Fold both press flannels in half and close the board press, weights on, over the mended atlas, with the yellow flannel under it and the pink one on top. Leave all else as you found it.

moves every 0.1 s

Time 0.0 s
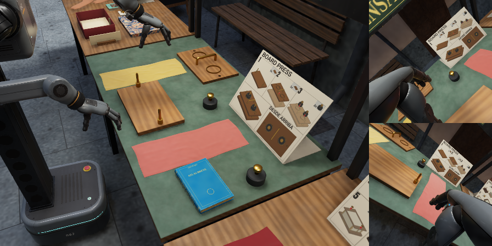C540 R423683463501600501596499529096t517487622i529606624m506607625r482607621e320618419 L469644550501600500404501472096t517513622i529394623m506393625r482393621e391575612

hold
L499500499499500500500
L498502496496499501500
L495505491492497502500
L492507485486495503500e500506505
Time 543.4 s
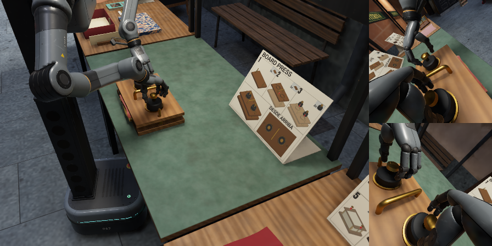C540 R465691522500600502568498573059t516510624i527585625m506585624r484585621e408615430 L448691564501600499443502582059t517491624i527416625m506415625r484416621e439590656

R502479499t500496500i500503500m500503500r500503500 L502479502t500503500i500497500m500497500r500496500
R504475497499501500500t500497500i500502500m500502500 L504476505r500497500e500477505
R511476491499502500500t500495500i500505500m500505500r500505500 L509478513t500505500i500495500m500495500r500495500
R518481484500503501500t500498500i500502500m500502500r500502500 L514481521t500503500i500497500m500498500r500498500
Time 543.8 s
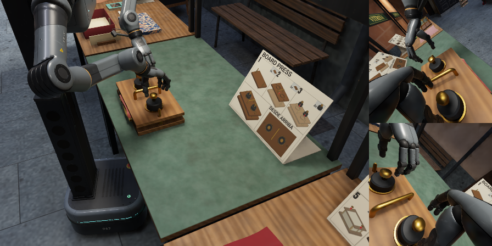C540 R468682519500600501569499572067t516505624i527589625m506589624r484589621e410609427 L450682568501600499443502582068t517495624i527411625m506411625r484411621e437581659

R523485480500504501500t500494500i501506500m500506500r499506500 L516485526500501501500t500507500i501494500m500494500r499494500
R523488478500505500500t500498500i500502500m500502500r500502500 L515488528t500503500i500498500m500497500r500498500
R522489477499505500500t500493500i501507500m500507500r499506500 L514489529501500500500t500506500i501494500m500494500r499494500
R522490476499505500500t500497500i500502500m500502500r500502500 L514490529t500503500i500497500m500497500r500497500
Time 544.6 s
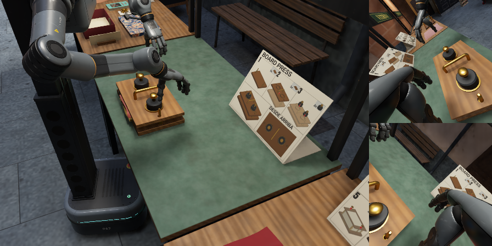C540 R487673499500600501580499560089t517494624i528600625m506599625r483599622e415592420 L462673592501600500443501582090t517506624i528400625m506401625r483401621e419564668

R521493474500507499500t500496499i500503500m500505500r500505500 L511493529t500504499i500496500m500495500r500495500
R520494474500507500500i500502500m500503500 L510493528m500497500r500497500
R520494473500507500500t500497499i500503499m500504500r500504499 L510494527t500503499i500498499m500496500r500496500
R521494473499507500500m500501500r500501499 L510495527i500499500m500498500r500499500
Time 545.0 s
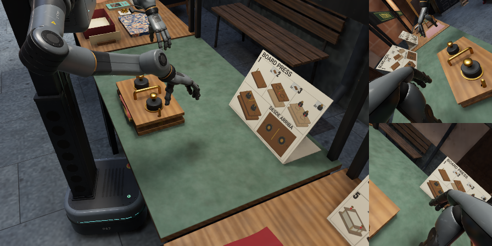C540 R496670487500600501586499551096t517491623i529602625m506604625r482604621e415586419 L467670604501600500443501582096t517510623i529397624m506396625r482396621e411560670

R520495473499506500500t500497499i500502499m500503500r500503500 L508495527t500503499i500498499m500497499r500497500
R519496472500506500500t500499500i500503499m500501500r500501500 L507496528t500501500i500499500m500500499r500500499
R517497473500507500500t500498499i501506498m500503500r500502500 L507497526t500502500i500498500m500498500r500498500
R516497476500507499500t501500500i500503499m500499500r500499500 L506499522t500499500i500501500m500501500r500501500
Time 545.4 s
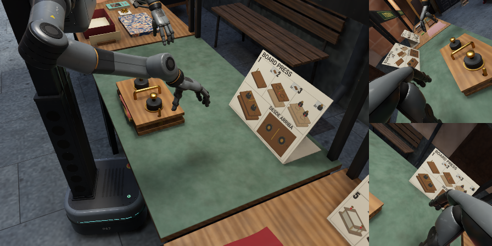C540 R504668476500600501590499543096t516488622i529603625m506606625r482606621e416581419 L470668616501600500443501582096t516512622i529395624m506394624r482394621e405559671

R513498480500505499500t501499500i500504499m500502500r500502500 L504499519t501501500i500499500m500498501r500498500
R510500484499504500500i500503499m500501500 L504499515m500499500
R507500489t500499500 L503500510
R504500494500502500500 L502501506t500501500
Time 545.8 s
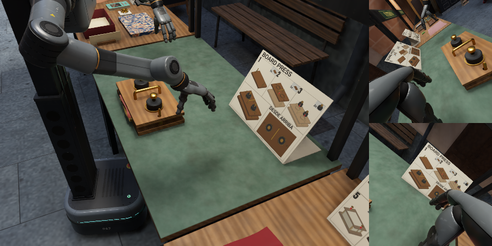C540 R508668470501600501592499539096t517488622i529605624m506607625r482607621e417580419 L471668621501600500443501582096t517512622i529396624m506393625r482393621e404558671

R502500497 L500500503
hold
hold
hold
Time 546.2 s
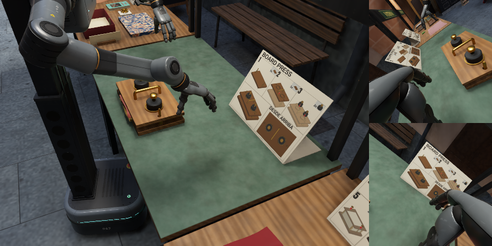C540 R509668469501600501593499537096t517487622i529606624m506607625r482607621e417580419 L471668622501600500443501582096t517513622i529396624m506393624r482393621e403558671

hold
hold
hold
hold
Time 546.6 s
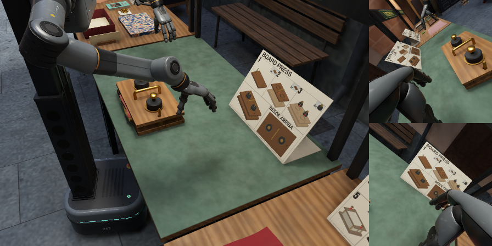C540 R509668470501600501593499537096t517487622i529606624m506607625r482607621e417580419 L471668622501600500443501582096t517513622i529396624m506393624r482393621e403558671

hold
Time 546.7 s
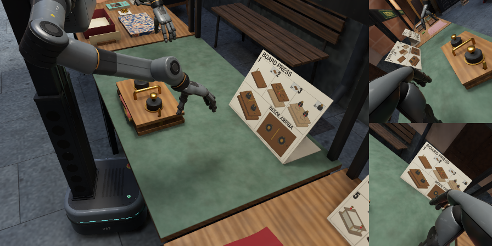C540 R509668470501600501593499537096t517487622i529606624m506607625r482607621e417580419 L471668622501600500443501582096t517513622i529396624m506393624r482393621e403558671

hold
hold
hold
hold
hold
L500500500
done
